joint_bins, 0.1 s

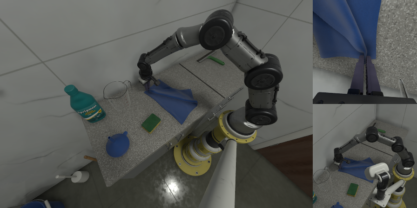R joints -30 34 21 76 -16 44 33, 486 226 854, 19 -11 -98, -12 98 -14, 4. Camera 58 459 1394, 45 -32 -83, -58 -82 0

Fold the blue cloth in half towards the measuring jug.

128 128 128 128 128 128 128 84
